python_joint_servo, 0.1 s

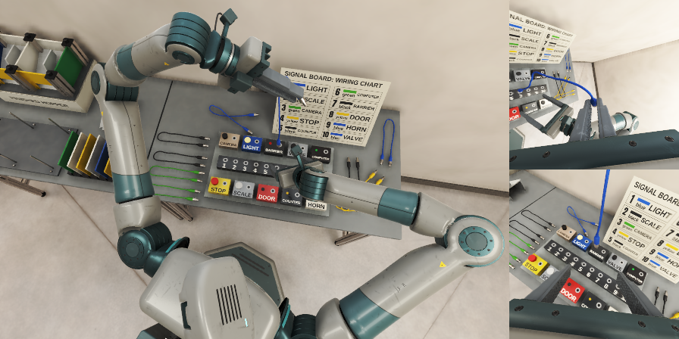R joints 115 27 -102 131 -105 58 -113, 515 27 255, 40 41 -82, 72 -70 0, 100. L joints 115 41 -58 104 -68 74 -79, 532 60 610, 36 -74 -57, 19 -54 82, 12. Torso joints 714. Base. Camera 150 -53 1157, 30 17 -94, 49 -87 0
right.servo_j([2.014, 0.478, -1.776, 2.290, -1.839, 1.013, -1.976])
right.gripper.move(0.100)
left.servo_j([2.001, 0.715, -1.016, 1.820, -1.184, 1.293, -1.384])
left.gripper.move(0.012)
torso.move(0.714)
base.move(0.000, 0.000, 0.000)

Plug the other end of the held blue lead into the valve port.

left.servo_j([1.969, 0.678, -0.992, 1.857, -1.207, 1.230, -1.443])
left.gripper.move(0.000)
base.move(0.000, 0.000, -0.001)
